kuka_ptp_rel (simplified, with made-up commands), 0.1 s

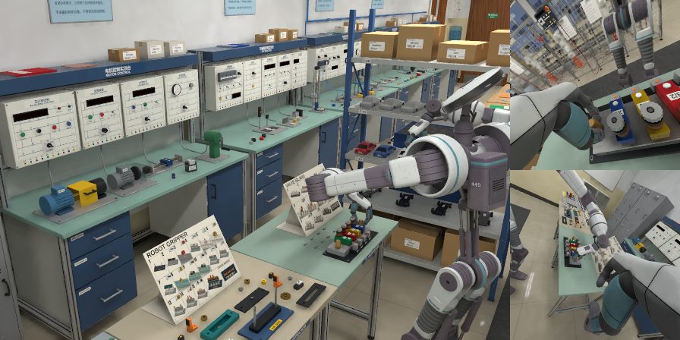R joints 108 74 -97 97 125 -72 -62, 598 -401 384, 0 0 -100, 17 99 0, 22, tips 24 29 133, 25 88 135, 9 54 92. L joints 75 28 -90 85 108 -75 -91, 560 4 60, 0 0 -100, 77 63 0, 12, tips 26 -41 153, 33 -76 154, 7 -71 154. Torso joints 559. Base. Camera -1105 1653 1169, 81 -49 -34, -52 -86 0

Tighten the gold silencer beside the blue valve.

R: GRIP(21.9)
L: PTP_REL {A1 0.01, A2 -0.20, A3 0.02, A4 -0.20, A5 0.05, A6 -0.49, A7 -0.84}
L: GRIP(0.2)
L: SET_thumb({thumb_x -1.0, thumb_y -0.1, thumb_z -0.5})
